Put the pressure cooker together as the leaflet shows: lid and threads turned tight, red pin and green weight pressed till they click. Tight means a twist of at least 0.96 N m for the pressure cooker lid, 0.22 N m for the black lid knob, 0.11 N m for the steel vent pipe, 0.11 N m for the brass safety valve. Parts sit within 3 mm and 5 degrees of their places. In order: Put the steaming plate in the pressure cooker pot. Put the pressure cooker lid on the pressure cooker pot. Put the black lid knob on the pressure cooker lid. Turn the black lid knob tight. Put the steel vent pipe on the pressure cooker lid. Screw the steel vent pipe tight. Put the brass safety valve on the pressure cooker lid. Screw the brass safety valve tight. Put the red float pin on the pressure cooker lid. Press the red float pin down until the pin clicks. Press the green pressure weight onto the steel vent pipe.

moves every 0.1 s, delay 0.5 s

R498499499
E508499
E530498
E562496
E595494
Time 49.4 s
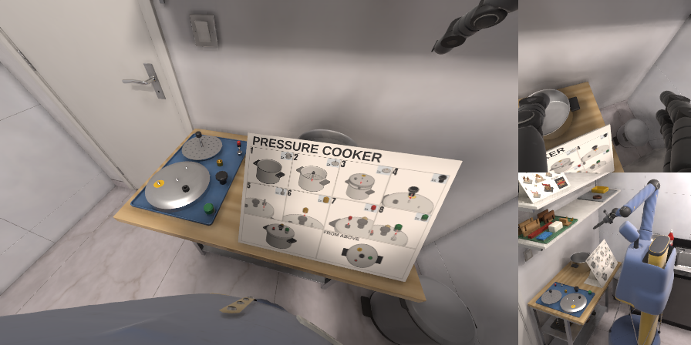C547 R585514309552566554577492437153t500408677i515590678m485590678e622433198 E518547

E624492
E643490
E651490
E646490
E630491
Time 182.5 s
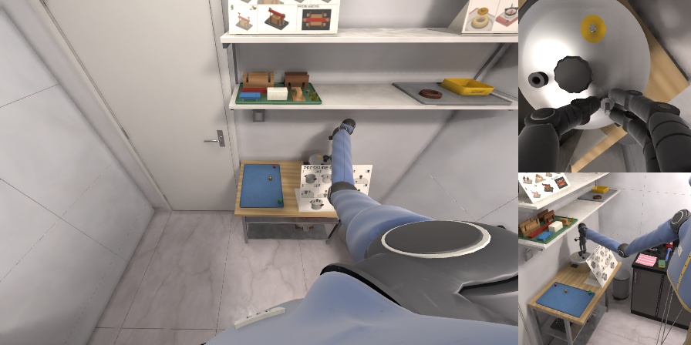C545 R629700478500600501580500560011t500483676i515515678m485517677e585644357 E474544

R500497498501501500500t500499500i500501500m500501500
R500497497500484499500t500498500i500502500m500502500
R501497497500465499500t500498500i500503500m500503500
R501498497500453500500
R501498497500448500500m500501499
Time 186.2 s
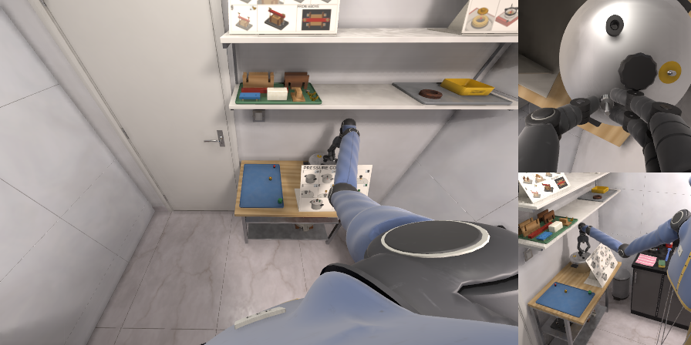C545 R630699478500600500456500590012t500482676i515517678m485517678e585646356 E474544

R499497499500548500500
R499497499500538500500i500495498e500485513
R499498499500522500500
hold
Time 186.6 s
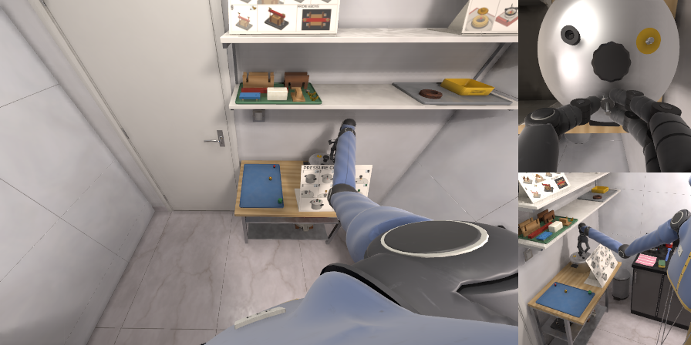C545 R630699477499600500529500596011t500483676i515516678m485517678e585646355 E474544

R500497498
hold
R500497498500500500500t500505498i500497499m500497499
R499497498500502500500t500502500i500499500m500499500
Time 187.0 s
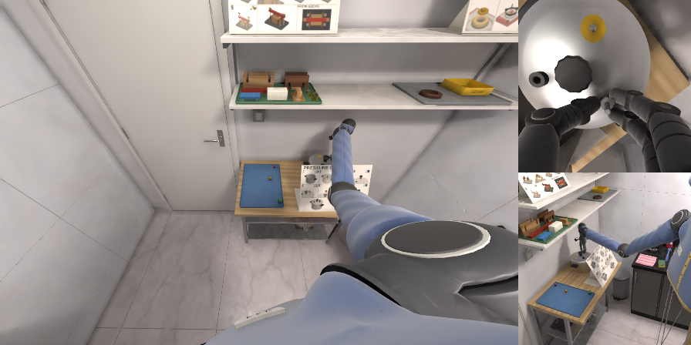C545 R630699478499600501580500560011t500483676i515516678m485516678e585643358 E474544

R499497498500500500500t500499500i500501500m500501500
R500498498500484500500t500498500i500502500m500502500
R500498497500465499500t500497500i500503500m500503500
R500498497500452499500m500503500
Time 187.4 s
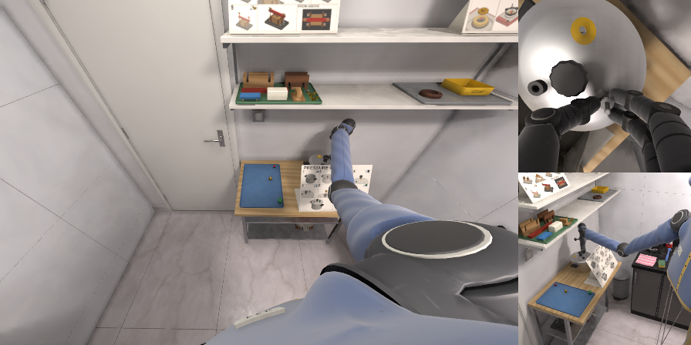C545 R630699478500600501582500557011t500483676i515516678m485516678e585643358 E474544

R500498498501447500500
R501498498501445500500
R501498498500446499500t500504500i500496499m500496500
R501498498500450499500t500502499i500498499m500499499
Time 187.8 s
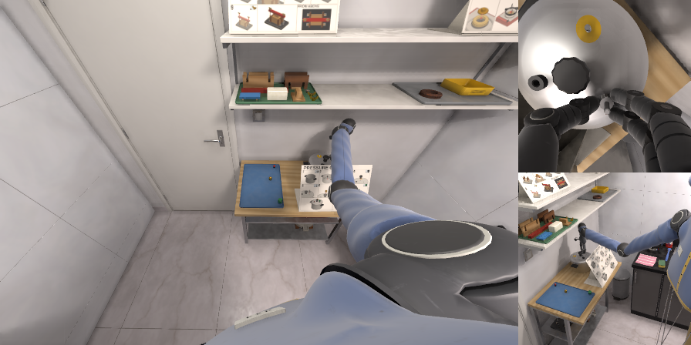C545 R630699478500600500567500574015t500480676i515518678m485517678e585644357 E474544

R501497499500457500500t500505499i500495499m500496499
R500498498501471501500t500506497i500494498m500495498
R500498498501489501500
R499498498500516500500t500506498
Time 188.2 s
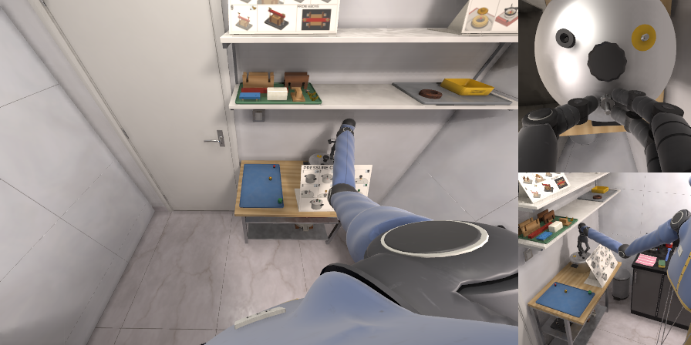C545 R630699478500600500495500600017t500480676i515519678m485519678e585646355 E474544

R499497498500539500500m500495499
R498497498500551501500
R498498498500556501500
R498498499500557500500
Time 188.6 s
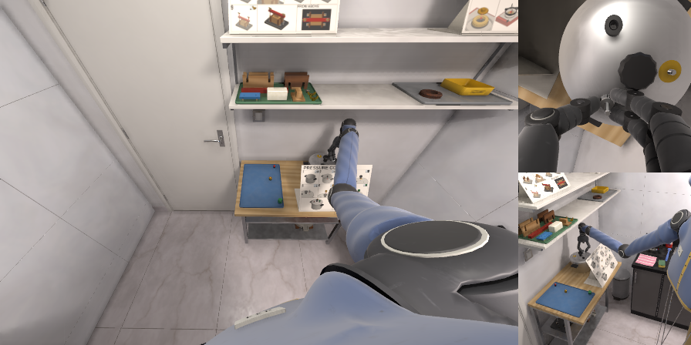C545 R630699478500600501453499588011t500483675i515516677m485517677e585646355 E474544

R499498499500556500500
R499498499500548500500
R499498499500538500500t500504499i500497499m500497499
R499498498500524500500t500501500i500499500m500499500
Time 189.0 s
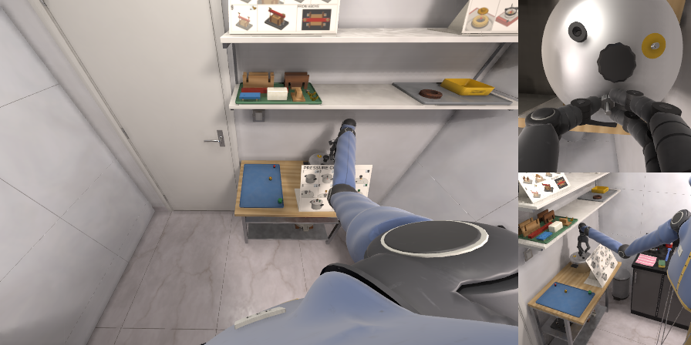C545 R630699477499600501518500598010t500483676i515516677m485516678e585646355 E474544

R500498498499508500500t500499500i500501500m500501500
R500498498499485500500t500498500i500502500m500503500
R500498497500465499500t500498500i500502500m500503500
R500498497501452499500i500502500
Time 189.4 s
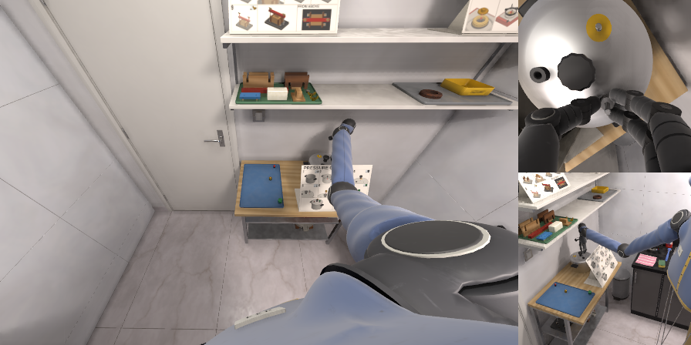C545 R630699478500600501578500563011t500483676i515516677m485516677e585644357 E474544

R500497498501446500500
R500497498500444500500
R501498498500445499500t500503500i500496500m500497500
R501498498500450499500t500501500i500499500m500499500
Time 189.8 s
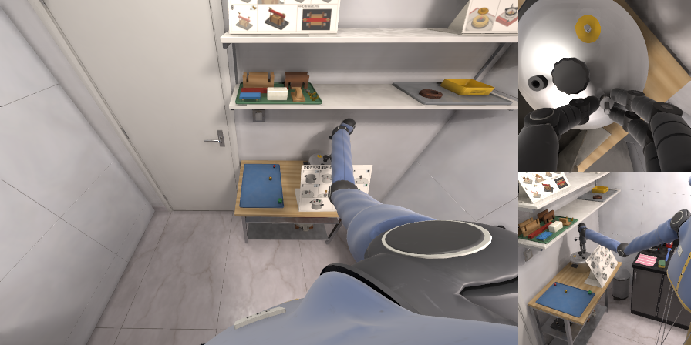C545 R630699478500600500568500574015t500481676i515518678m485518678e585644357 E474544

R501498499500457500500t500504499i500497499m500497499
R500498499501471501500t500506497i500496498m500496498
hold
R499498498500515500500t500506498i500495499m500496499
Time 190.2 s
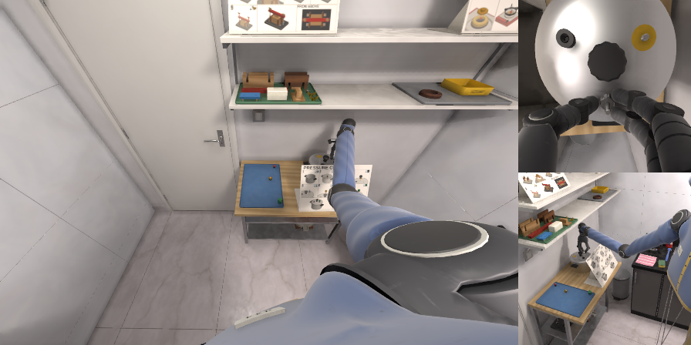C545 R630699478500600500495500600016t500481676i515519678m485519678e585646355 E474544

R498497498500538500500i500496499
R498497498500552501500m500496499
R498498498500556501500m500495499
R498498499500557500500
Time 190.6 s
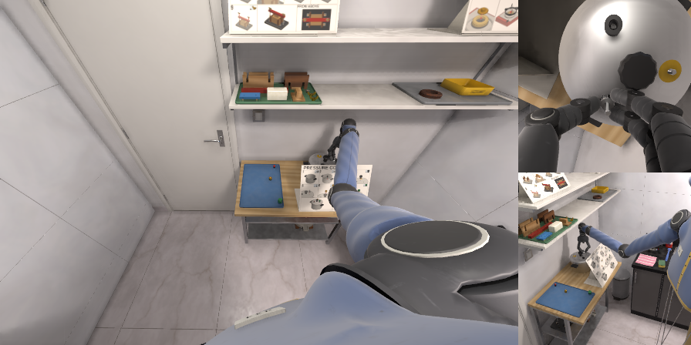C545 R630699478500600501454499589011t500483675i515517677m485517677e585646355 E474544

R499498499500556500500
R499497499500549500500
R499497499499538500500
R499498499499521500500
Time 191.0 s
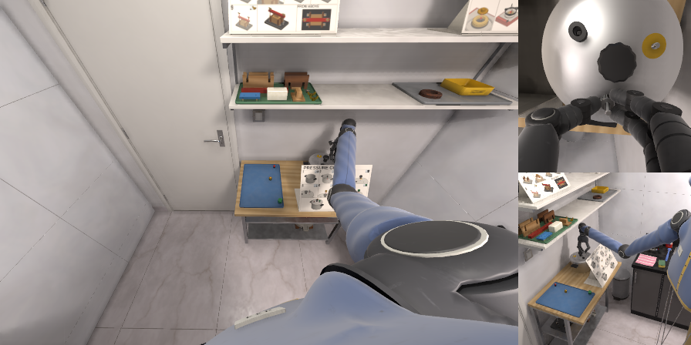C545 R630699477499600501518500598011t500483676i515516677m485517677e585646355 E474544

R500498498500507500500
hold
hold
R499498498500500500500
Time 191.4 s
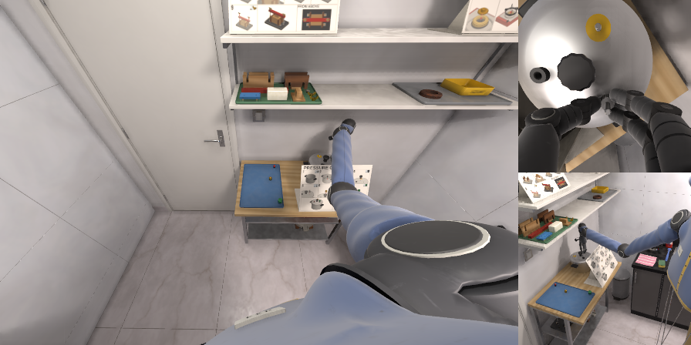C545 R630699478500600501578500563011t500483676i515516677m485516677e585644357 E474544

hold
hold
hold
R500497498500501500500m500497499
R500497499500499500500t500502500i500499500m500499500
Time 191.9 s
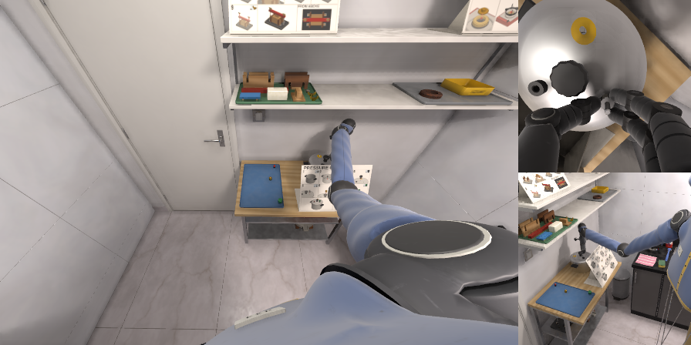C545 R630699478500600500582500557010t500483676i515516677m485516677e585644357 E474544

R500498498500483499500t500499500i500501500m500501500
R500498498500464499500t500498500i500502500m500502500
R500498498501452500500t500498500i500503500m500503500
R500498498501446500500t500499500
R501498498500446499500
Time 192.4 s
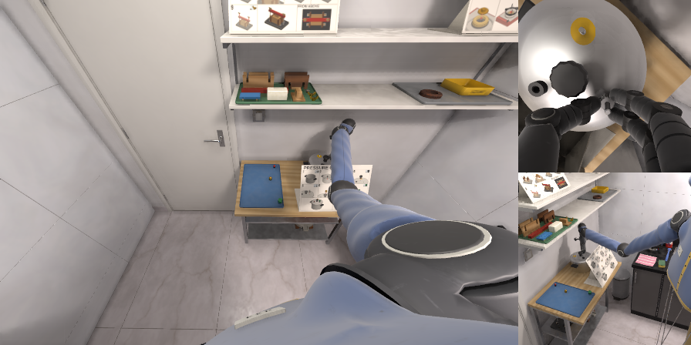C545 R630699478499600500583500556010t500483676i515516677m485516677e585643358 E474544

R501498498500446499500t500503501i500497501m500497501
R501498498500450500500t500503500
R501498498501457500500i500496500
R500497499501471500500t500502499i500500499m500499499
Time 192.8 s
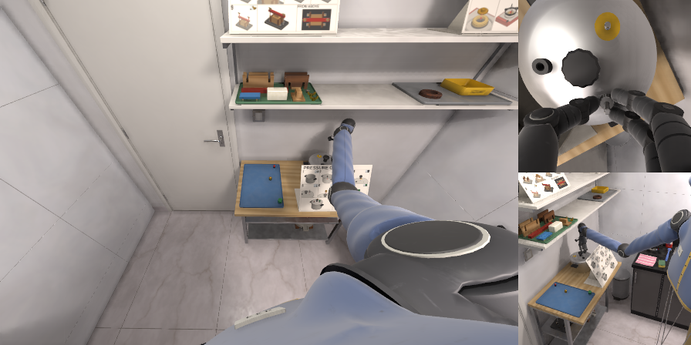C545 R630699478500600500544500590015t500481676i515519677m485518677e585646356 E474544

R499498498500489501500t500505498i500498498m500498498
R499498498500515501500t500506497i500497498m500497498
R499498498500538501500t500503498i500499499m500499499
R498497498500551500500t500503499i500499500m500497499
